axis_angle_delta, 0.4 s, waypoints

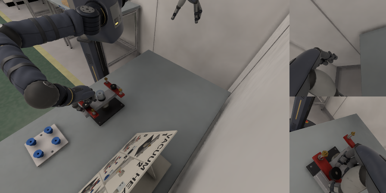R 183 -574 117, 0 0 -100, 11 99 0, 19, tips 15 23 124, 17 70 125, 6 45 69, -10 42 62, -21 40 56. L 523 -84 313, 0 0 -100, -100 0 0, 96, tips 15 12 123, 21 -106 124, 4 -106 125, -13 -107 122, -28 -104 102. Base. Camera 487 -830 587, -12 61 -78, 97 23 3

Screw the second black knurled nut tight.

right position: 0.0 0.0 0.1; gripper: 0.5; thumb: -1.5 1.1 0.0; index: 1.4 -1.0 0.0; middle: 0.0 0.0 0.0; ring: 0.0 0.0 0.0; little: 0.0 0.0 0.0
left position: 0.0 0.0 0.0
base: 0.0 0.0 0.0
